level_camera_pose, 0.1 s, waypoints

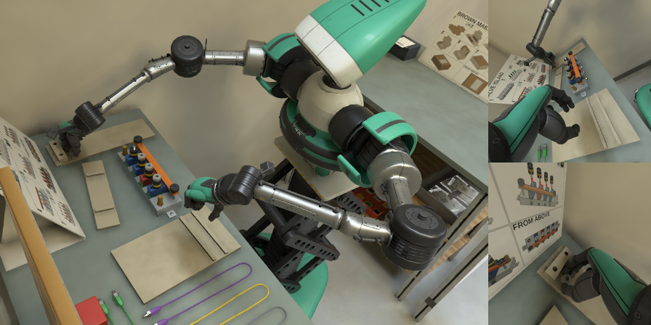R -382 922 943, 0 100 0, -72 0 69, 17, tips 15 30 125, 24 62 126, 6 62 126, -10 40 66, -21 39 59. L 33 789 650, -2 100 0, 72 1 -69, 34, tips 15 -23 124, 23 -71 125, 6 -71 125, -10 -40 66, -21 -39 60. Base. Camera 1801, 11 68 72, 99 -16 0
R404731486500600500428500569017t500500500i500500500m500500500r500500500l500500500 L508697412498600500572501431034t500500500i500500500m500500500r500500500l500500500 B500500500

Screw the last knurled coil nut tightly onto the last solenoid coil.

R405730486500600500428500569001t501511498i499497499m500495499r500500496l500500498 L508697412499600500573501432033l500500498
